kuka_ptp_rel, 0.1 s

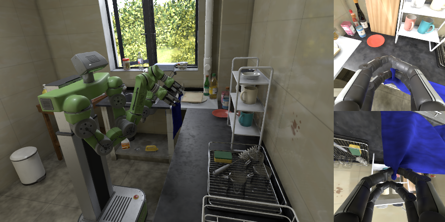R joints -51 25 66 66 96 144 46, 508 162 303, 73 23 -64, -30 95 0, 1, tips 19 3 144, 18 20 145, -18 4 147, -18 -5 147. L joints 34 2 91 72 130 153 -160, 506 413 305, 74 22 -64, 28 -96 -1, 0, tips 19 3 147, 18 -7 149, -18 1 144, -18 18 146. Torso joints 520. Camera 715 -945 739, -22 89 -40, 98 21 -5

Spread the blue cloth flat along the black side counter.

R: PTP_REL {A1 0.02, A2 -0.04, A3 0.05, A4 0.03, A5 -0.02, A6 0.05, A7 -0.06}
R: GRIP(0.0)
L: PTP_REL {A1 -0.10, A2 0.04, A3 0.02, A4 -0.03, A5 -0.10, A6 0.01, A7 0.01}
L: GRIP(0.3)
